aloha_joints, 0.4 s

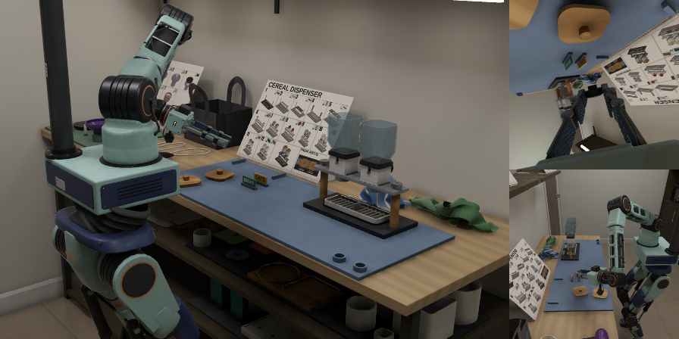R joints -34 62 30 94 -84 98 -22, 488 231 141, 59 -71 -38, 77 63 2, 33. Torso joints 390. Base. Camera -716 -1325 669, 62 72 -30, 76 -65 1
[-0.590, 1.077, 0.530, 1.644, -1.465, 1.704, -0.392, 0.24, 0.390, 0.000, 0.000, 0.000]

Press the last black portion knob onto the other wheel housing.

[-0.437, 1.016, 0.558, 1.615, -1.345, 1.706, -0.506, 0.23, 0.390, 0.000, 0.000, 0.000]
